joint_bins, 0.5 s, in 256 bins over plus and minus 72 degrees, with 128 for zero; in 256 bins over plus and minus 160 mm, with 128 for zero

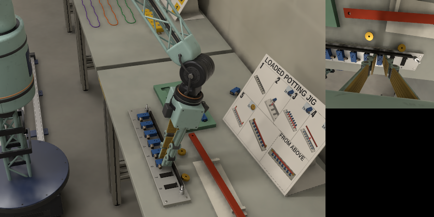R joints 51 61 74 -13 55 -41, 538 -742 898, -25 1 -97, -2 -100 0, 26. Torso joints 227. Base. Camera 179 -1823 1957, 24 76 -60, 96 -29 2

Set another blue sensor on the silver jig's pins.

126 124 130 129 129 127 38 128 128 128 128
